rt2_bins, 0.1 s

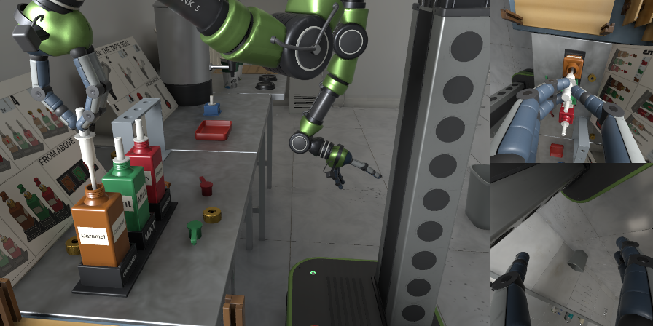R 17 -205 605, -65 -15 -75, 69 -52 -50, 126, tips 0 -75 146, 12 74 147, -12 74 147. L 534 554 1051, -7 1 -100, 100 3 -7, 1, tips 0 7 145, 12 -11 147, -12 -11 146. Base. Camera 239 1055 1217, 12 -91 -41, -99 -12 -2

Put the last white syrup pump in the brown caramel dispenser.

0 128 128 128 128 128 128 0 128 128 128 128 128 128 128 128 128 128 128 121 128 128 128 255 128 128 128 128 128 128 128 128 128 128 128 128
